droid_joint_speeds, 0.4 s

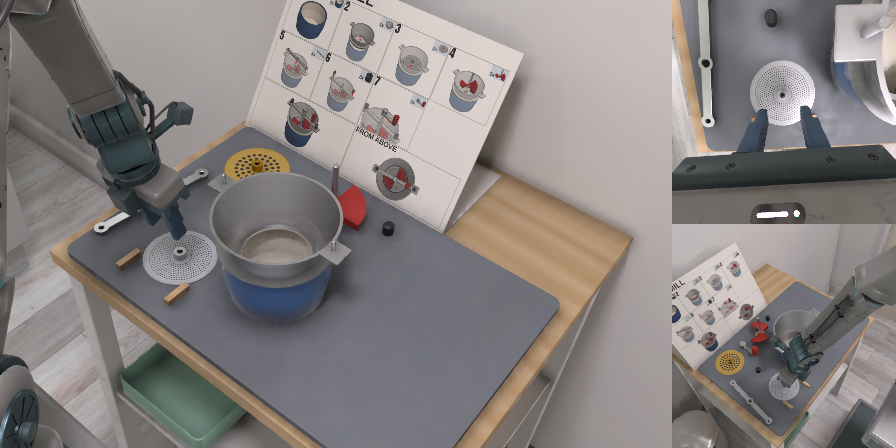R joints -33 28 -1 127 -30 16 57, 448 204 99, 24 -2 -97, 5 -100 4, 37. Torso joints 530. Base. Camera -14 -419 857, 58 41 -71, 62 -78 5

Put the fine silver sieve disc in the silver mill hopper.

[-0.14, 0.18, -0.19, -0.01, -0.04, -0.23, 0.16, 0.66, 0.000, 0.000, 0.000, 0.000]
